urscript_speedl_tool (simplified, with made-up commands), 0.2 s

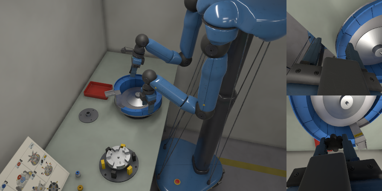R -50 919 1199, -25 97 -5, 6 -4 -100, 38. L 42 999 985, -1 100 2, -46 -2 89, 62. Base. Camera 1159, 1 68 73, 100 -2 0

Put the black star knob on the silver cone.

right: speedl(in_tool([0.110, 0.171, 0.078, -0.05, 0.29, -0.36]), a=5)
right: rq_move(177)
left: speedl(in_tool([0.032, -0.210, 0.039, 0.02, -0.01, -0.44]), a=5)
left: rq_move(87)
set_base([0.000, 0.000, 0.00])
